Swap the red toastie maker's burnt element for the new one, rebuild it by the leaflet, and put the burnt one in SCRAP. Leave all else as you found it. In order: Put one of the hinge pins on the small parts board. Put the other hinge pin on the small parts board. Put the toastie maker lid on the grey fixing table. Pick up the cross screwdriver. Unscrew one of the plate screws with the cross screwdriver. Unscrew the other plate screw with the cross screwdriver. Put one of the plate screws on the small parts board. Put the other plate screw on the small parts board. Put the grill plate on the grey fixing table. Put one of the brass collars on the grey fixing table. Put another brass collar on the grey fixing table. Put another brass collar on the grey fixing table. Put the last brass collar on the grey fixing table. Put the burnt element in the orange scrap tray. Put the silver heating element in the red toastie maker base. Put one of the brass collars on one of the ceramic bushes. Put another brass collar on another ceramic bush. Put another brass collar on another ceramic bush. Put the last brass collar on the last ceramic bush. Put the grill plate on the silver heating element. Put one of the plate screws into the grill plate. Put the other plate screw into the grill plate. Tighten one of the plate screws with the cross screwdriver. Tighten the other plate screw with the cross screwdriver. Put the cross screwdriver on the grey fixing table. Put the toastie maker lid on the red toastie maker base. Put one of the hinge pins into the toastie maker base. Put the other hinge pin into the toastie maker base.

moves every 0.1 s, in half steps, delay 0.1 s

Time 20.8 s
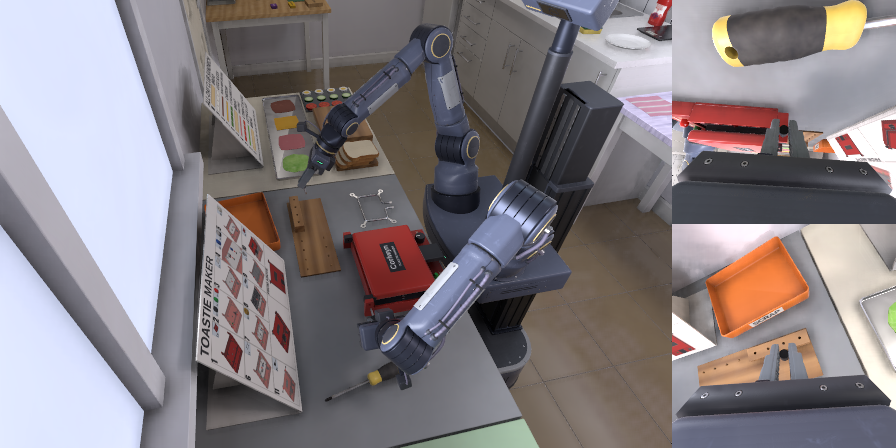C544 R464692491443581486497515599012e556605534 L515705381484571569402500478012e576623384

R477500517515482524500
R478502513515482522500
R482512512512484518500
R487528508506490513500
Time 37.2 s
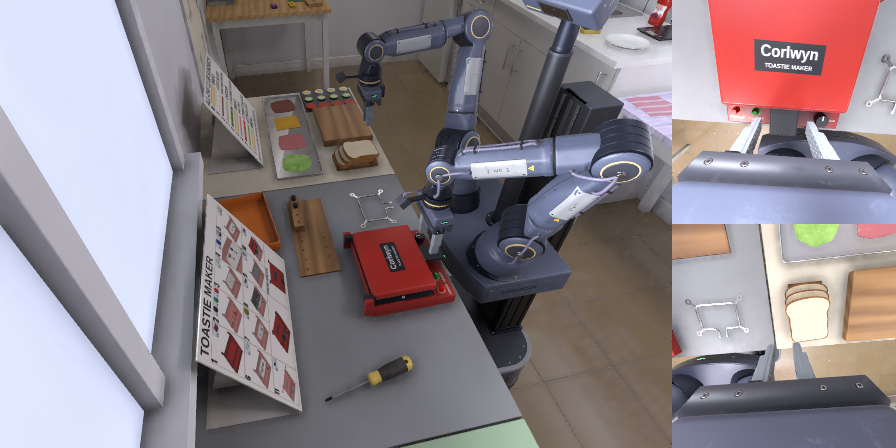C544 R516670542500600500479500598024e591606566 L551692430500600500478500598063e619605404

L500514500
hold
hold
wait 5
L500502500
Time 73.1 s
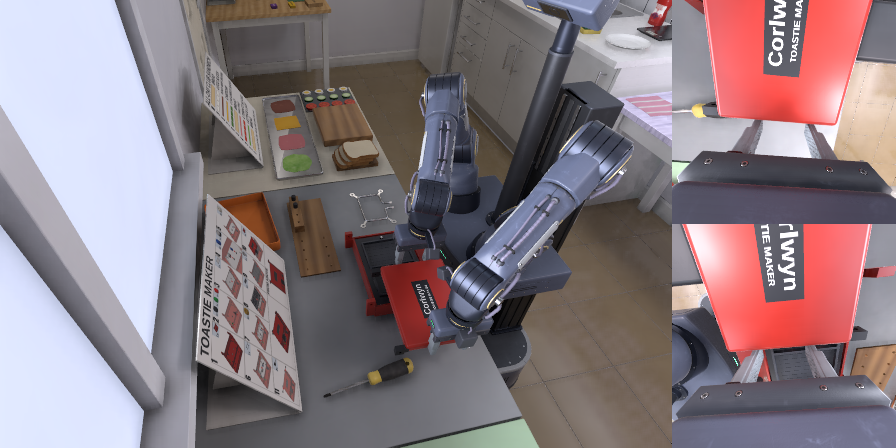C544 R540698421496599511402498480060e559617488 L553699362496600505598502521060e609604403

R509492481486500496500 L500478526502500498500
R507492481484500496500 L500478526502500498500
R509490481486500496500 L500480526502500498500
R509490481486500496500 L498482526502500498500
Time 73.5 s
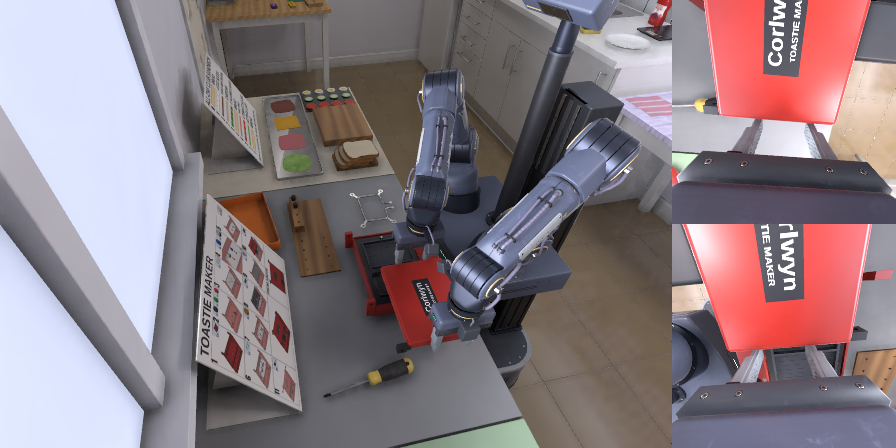C544 R540698421498600506402499479060e558616490 L554696362499600500598501522060e612604404

L498486526
R509490479490502499500 L498490526506502501500
L496494526506502501500
L496496526
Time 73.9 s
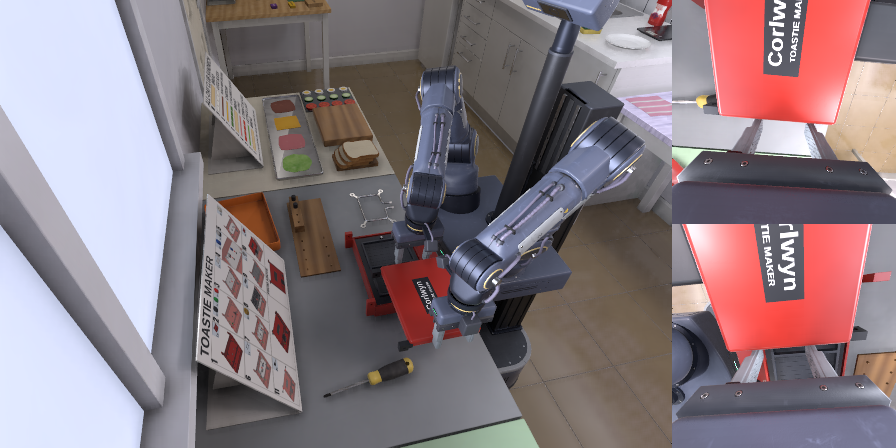C544 R540697420499600503402500478060e557616491 L554694362500600497597501522060e614604405

R509492481492502499500
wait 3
R509490479
R509490477 L497498524
R512490473 L499498520
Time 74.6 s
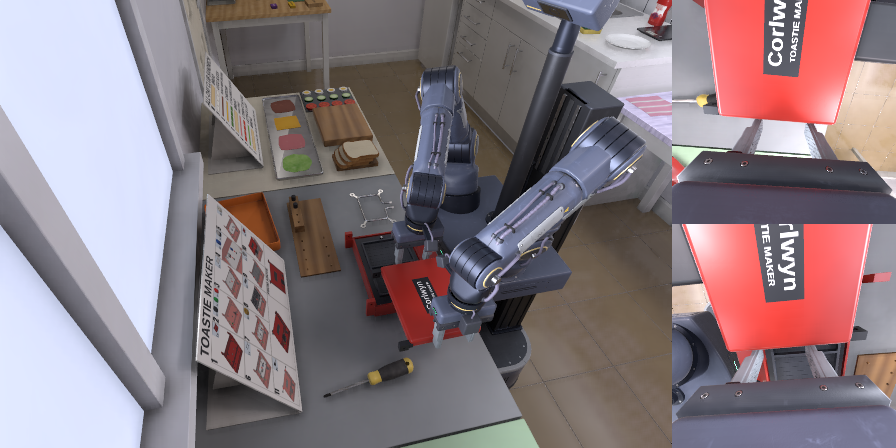C544 R540697420499600503402500478060e557616491 L554694362500600497597500522060e614604405

R514490470 L500498516
R515490468 L502500512
R515490464 L503500510
R517492464 L503500508
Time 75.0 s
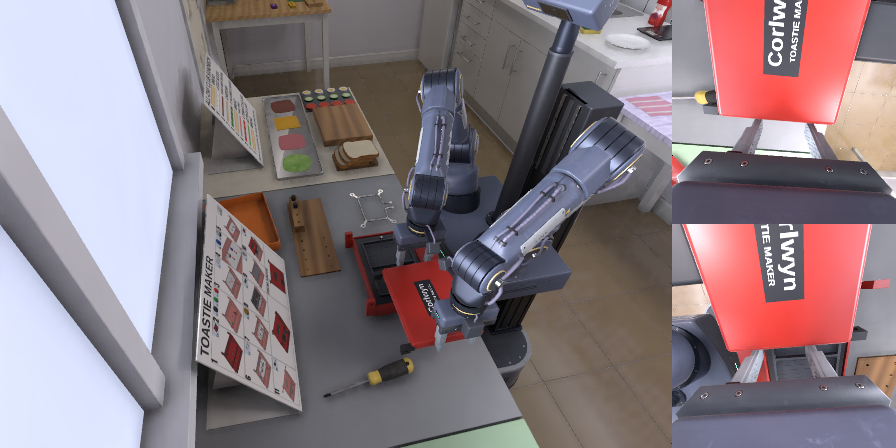C544 R541697418499600503402500478060e558617489 L555694360500600497597500523060e613604404

R517492464 L503500506
R517490464494502499500 L503500506510502503500
R517490464 L505500507
R517490464 L505500505
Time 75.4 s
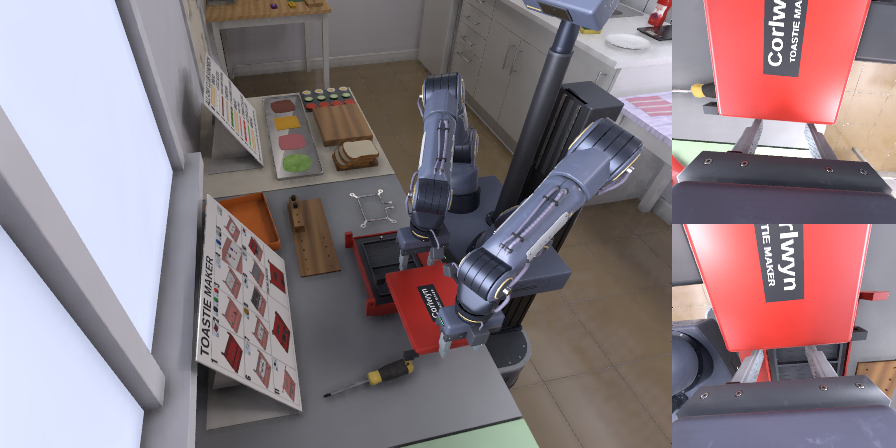C544 R543697414499600504403500478060e559618486 L557694356500600498597501523060e612604404

R517492466 L503500506
R517490468 L501500506
R517492466 L503502505508504501500
R517490466494502499500 L503500505
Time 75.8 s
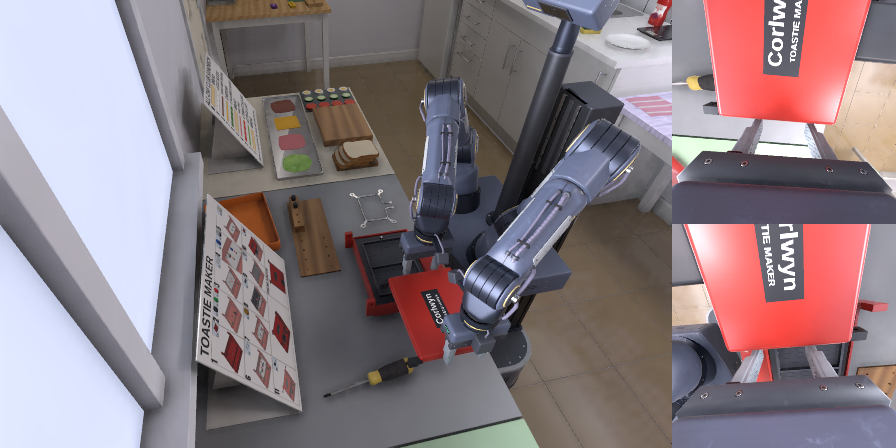C544 R545697411499600504402500478060e559620483 L558695353500600499597501522060e610604403

R517492466 L503500505508502501500
R517490466 L503500505
R517492466494502499500 L503500505
R517492468 L503500505
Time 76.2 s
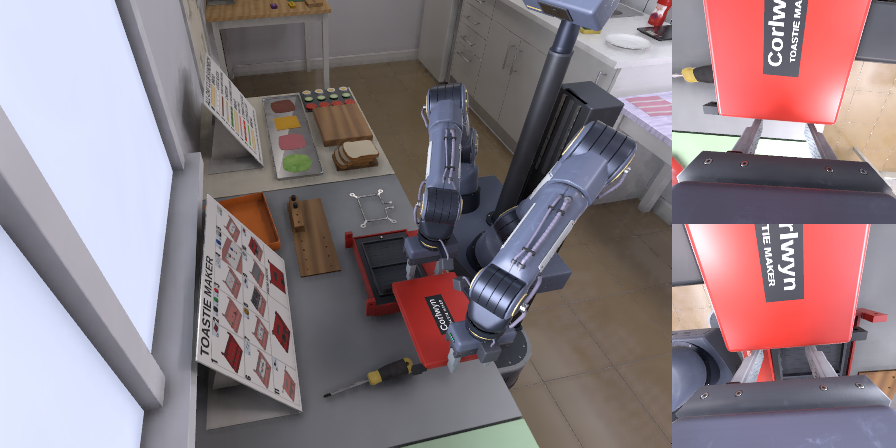C544 R546697407499600504402500478060e560622480 L560695349500600499597500522060e609605403

R517492468 L503500505508502501500
R517492468 L503500505
R517490466 L506500503
R517492466 L506500503
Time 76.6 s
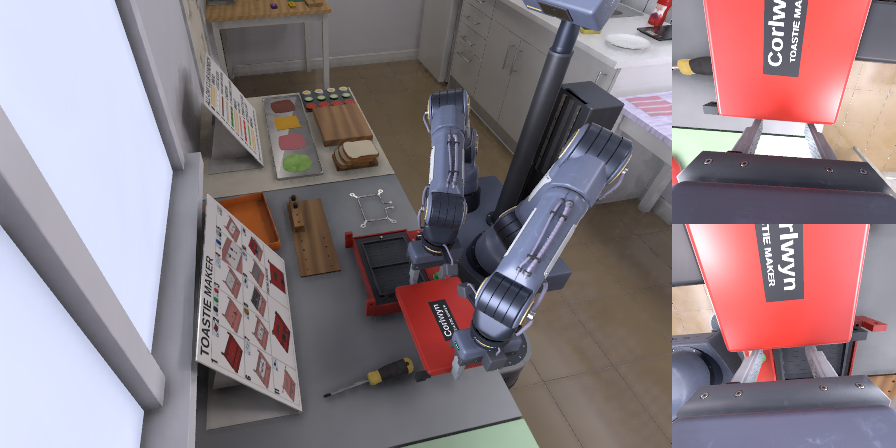C544 R548697404499600504402500478060e561625477 L562696345500600500597500522060e607605402

R515492468 L504500503
R514492470496502499500 L501500504
R517492468 L503502505508502501500
R517492468 L504500503
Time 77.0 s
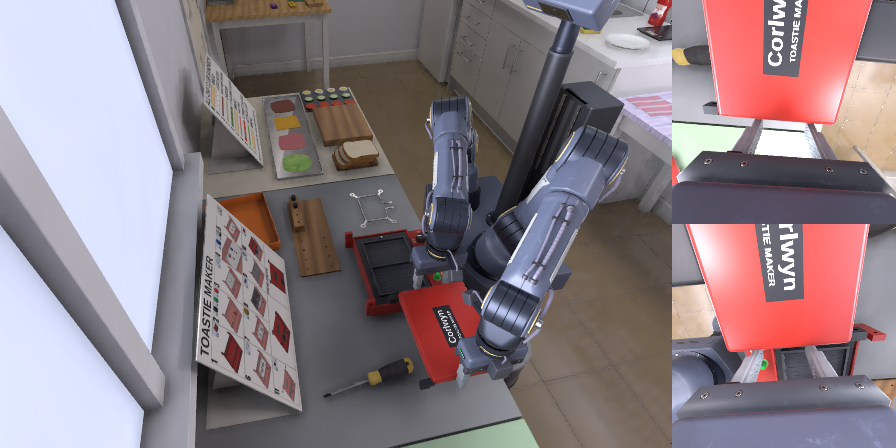C544 R550697400499600505402501478060e563628474 L563696342500600500597500522060e605606400

R517492468 L504500503
R516492470 L503500505
R516492470 L505502505
R517494468 L503502505
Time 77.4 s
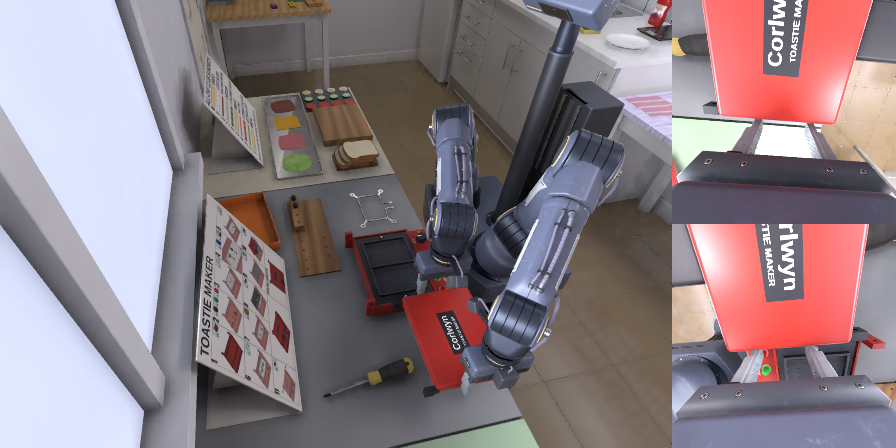C544 R551697397499600505402501478060e564630471 L565697338500600501598500522060e603606399

R517496468494502501500 L503504505508502501500
R514500470 L503506506
R514502472 L503510508
R514506474494502499500 L501512510
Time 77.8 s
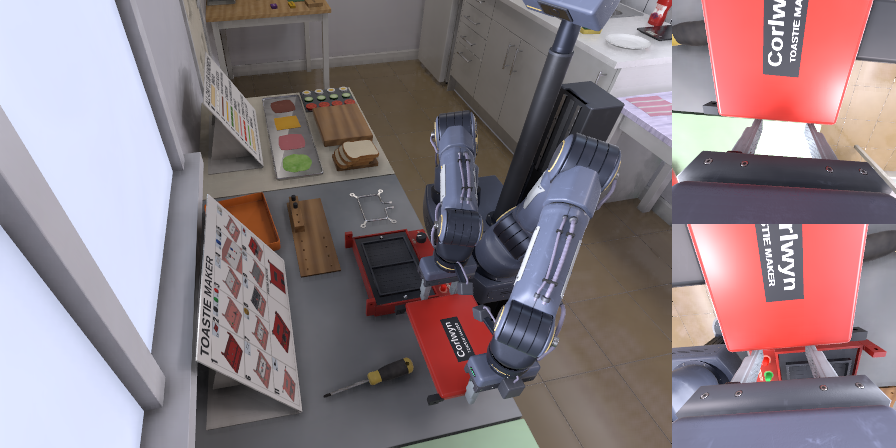C544 R553698393499600506402500478061e565634467 L567699335499600501597500522060e601607397

R513508476 L498514514
R512510475 L498516516
R511512479 L497516520
R511512481 L497516522
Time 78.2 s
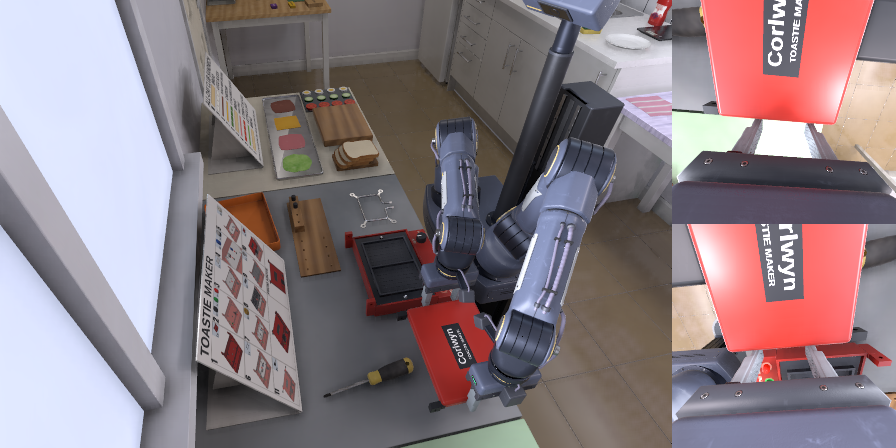C544 R554702392499600506402501478061e565636465 L567702333500600501597500522060e599608396

R508510483 L494516525
R508512483 L494518525
R508512483 L494518525
R508512483 L494518525
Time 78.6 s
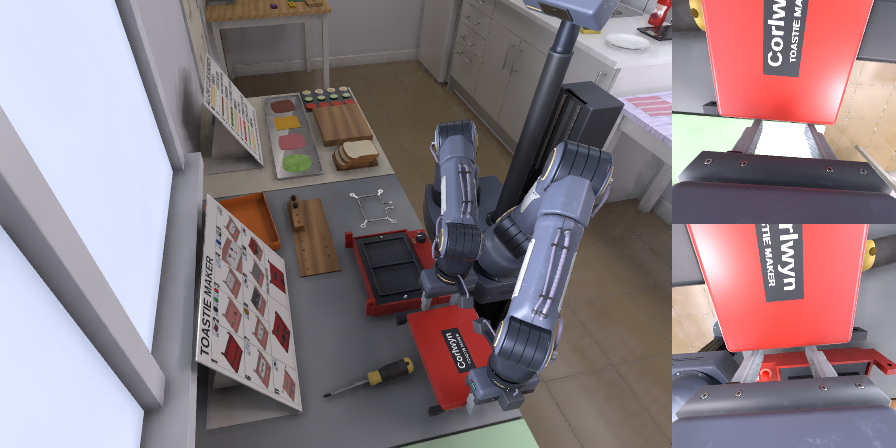C544 R554705391499600506402501478061e565637465 L567706333500600501597500522060e598609395

R508512483 L494518527
R508512483 L494518527
R508508483 L494516525
R508504483 L494512525
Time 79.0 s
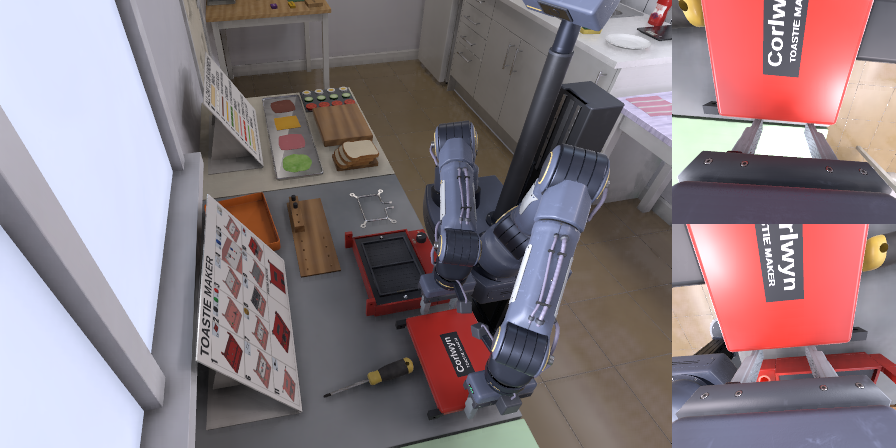C544 R554709391499600506402501478061e565638464 L567710333500600501597500522060e596610394

R508500483 L494508527
hold
R508494483
hold
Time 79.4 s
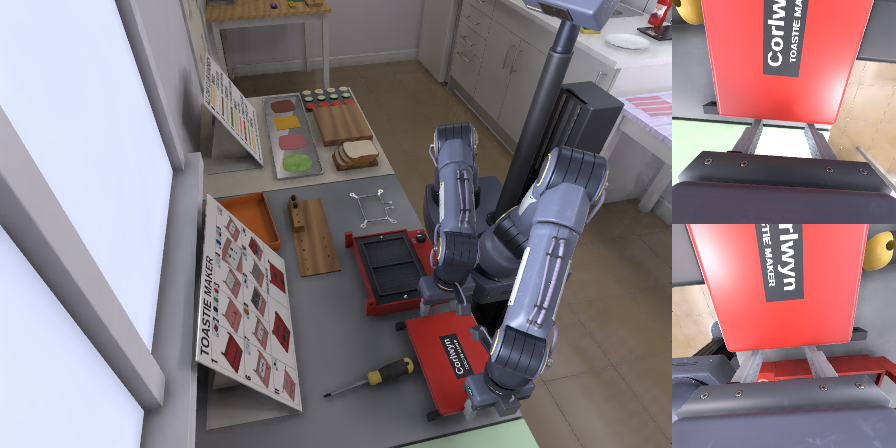C544 R554710391499600506402501478061e565638464 L567711333500600500597500522060e596610393

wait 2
R508492485 L494500525
R508492487 L495500523
R506494489 L495500522
R506496489 L495500520
R506498489 L496502518
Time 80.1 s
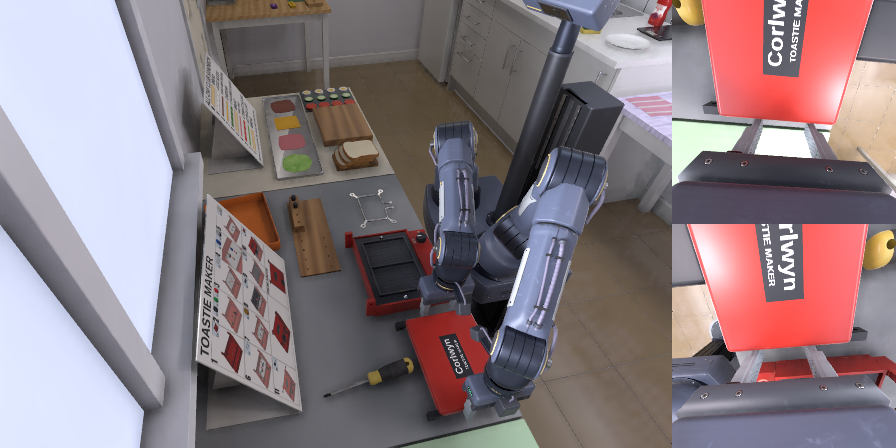C544 R554711392499600506402501478061e564638465 L567711333500600501598500522060e596610393

R508500489
R508502489 L498500518
R506502489 L498500518
R506500489 L498502518
